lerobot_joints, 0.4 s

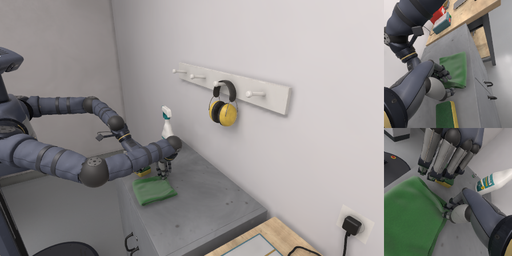R joints 74 44 -73 61 110 -82 -80, 597 -285 31, 0 -7 -100, -5 100 -7, 0, tips 15 39 126, 23 52 126, 4 50 126, -12 47 122, -27 49 109. L joints 86 -6 -92 78 72 -50 23, 484 -244 85, 3 -5 -100, -40 91 -5, 24, tips 15 -27 125, 21 -66 125, 4 -67 126, -12 -66 122, -28 -68 109. Torso joints 710. Camera 278 -1098 645, 47 79 -39, 86 -51 0
{"right_j1.pos": 73.5, "right_j2.pos": 43.9, "right_j3.pos": -73.3, "right_j4.pos": 61.1, "right_j5.pos": 109.8, "right_j6.pos": -81.9, "right_j7.pos": -79.8, "right_grip.pos": 0, "right_thumb_x.pos": 15.4, "right_thumb_y.pos": 39.0, "right_thumb_z.pos": 125.5, "right_index_x.pos": 22.6, "right_index_y.pos": 51.7, "right_index_z.pos": 126.1, "right_middle_x.pos": 3.9, "right_middle_y.pos": 50.2, "right_middle_z.pos": 125.6, "right_ring_x.pos": -12.4, "right_ring_y.pos": 46.8, "right_ring_z.pos": 121.8, "right_little_x.pos": -27.2, "right_little_y.pos": 48.8, "right_little_z.pos": 109.4, "left_j1.pos": 85.9, "left_j2.pos": -5.8, "left_j3.pos": -91.5, "left_j4.pos": 77.6, "left_j5.pos": 71.6, "left_j6.pos": -50.2, "left_j7.pos": 22.7, "left_grip.pos": 25, "left_thumb_x.pos": 14.7, "left_thumb_y.pos": -27.5, "left_thumb_z.pos": 124.8, "left_index_x.pos": 21.0, "left_index_y.pos": -66.4, "left_index_z.pos": 125.1, "left_middle_x.pos": 4.2, "left_middle_y.pos": -66.5, "left_middle_z.pos": 125.7, "left_ring_x.pos": -12.5, "left_ring_y.pos": -66.4, "left_ring_z.pos": 121.7, "left_little_x.pos": -27.8, "left_little_y.pos": -68.3, "left_little_z.pos": 109.3, "t1.pos": 709.7}

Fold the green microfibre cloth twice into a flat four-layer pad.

{"right_j1.pos": 74.7, "right_j2.pos": 44.2, "right_j3.pos": -72.7, "right_j4.pos": 61.8, "right_j5.pos": 109.8, "right_j6.pos": -83.3, "right_j7.pos": -78.7, "right_grip.pos": 0, "right_thumb_x.pos": 15.9, "right_thumb_y.pos": 55.9, "right_thumb_z.pos": 119.9, "right_index_x.pos": 20.5, "right_index_y.pos": 40.8, "right_index_z.pos": 121.8, "right_middle_x.pos": 4.2, "right_middle_y.pos": 46.6, "right_middle_z.pos": 123.8, "right_ring_x.pos": -12.4, "right_ring_y.pos": 46.7, "right_ring_z.pos": 121.8, "right_little_x.pos": -27.1, "right_little_y.pos": 48.8, "right_little_z.pos": 109.4, "left_j1.pos": 87.4, "left_j2.pos": 2.6, "left_j3.pos": -91.2, "left_j4.pos": 89.1, "left_j5.pos": 63.5, "left_j6.pos": -53.0, "left_j7.pos": 36.7, "left_grip.pos": 25, "left_thumb_x.pos": 14.9, "left_thumb_y.pos": -27.6, "left_thumb_z.pos": 124.8, "left_index_x.pos": 21.0, "left_index_y.pos": -65.9, "left_index_z.pos": 125.8, "left_middle_x.pos": 4.2, "left_middle_y.pos": -66.7, "left_middle_z.pos": 125.7, "left_ring_x.pos": -12.5, "left_ring_y.pos": -66.2, "left_ring_z.pos": 121.0, "left_little_x.pos": -27.7, "left_little_y.pos": -68.0, "left_little_z.pos": 109.2, "t1.pos": 709.7}
